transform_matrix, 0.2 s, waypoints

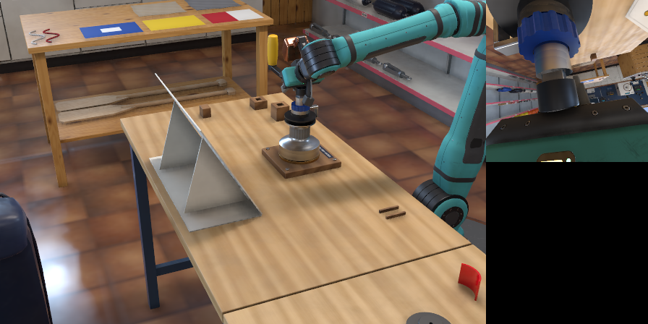R 521 -112 1026, 17 -76 -62, 98 22 0, 24. Camera 884 1492 1648, -12 -88 -47, -99 15 -2
matrix: -0.136 0.975 0.173 0.521 0.606 0.220 -0.764 -0.112 -0.784 0.001 -0.621 1.026; gripper: 0.024

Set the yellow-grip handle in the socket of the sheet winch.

matrix: -0.138 0.975 0.175 0.521 0.600 0.223 -0.769 -0.112 -0.788 -0.001 -0.615 1.018; gripper: 0.000
